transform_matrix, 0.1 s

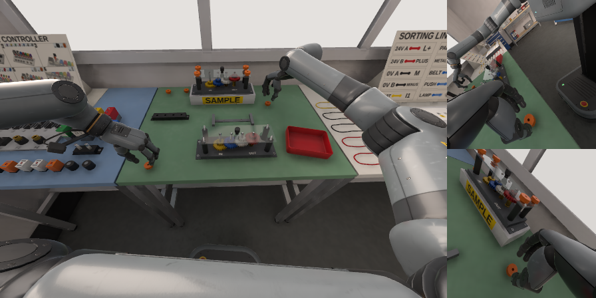R 776 -177 858, 0 0 -100, 88 48 0, 33, tips 17 22 123, 26 71 125, 6 72 124, -13 40 67. L 385 280 849, 1 0 -100, -8 100 0, 33, tips 17 -22 124, 26 -72 125, 6 -72 125, -13 -40 66. Base. Camera 126 4 1249, 62 4 -78, 6 -100 0
right matrix: -0.477 0.879 -0.004 0.776 0.879 0.477 -0.002 -0.177 0.000 -0.005 -1.000 0.858; gripper: 0.033; thumb: 0.017 0.022 0.123; index: 0.026 0.071 0.125; middle: 0.006 0.072 0.124; ring: -0.013 0.040 0.067
left matrix: -0.997 -0.080 0.006 0.385 -0.080 0.997 -0.001 0.280 -0.006 -0.002 -1.000 0.849; gripper: 0.033; thumb: 0.017 -0.022 0.124; index: 0.026 -0.072 0.125; middle: 0.006 -0.072 0.125; ring: -0.013 -0.040 0.066
base: 0.000 0.000 0.000

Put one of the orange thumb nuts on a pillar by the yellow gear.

right matrix: -0.477 0.879 -0.005 0.776 0.879 0.477 -0.003 -0.177 0.000 -0.005 -1.000 0.858; gripper: 0.032; middle: 0.006 0.071 0.124
left matrix: -0.997 -0.081 0.007 0.386 -0.081 0.997 -0.001 0.280 -0.007 -0.002 -1.000 0.831; index: 0.025 -0.072 0.125; ring: -0.013 -0.041 0.066
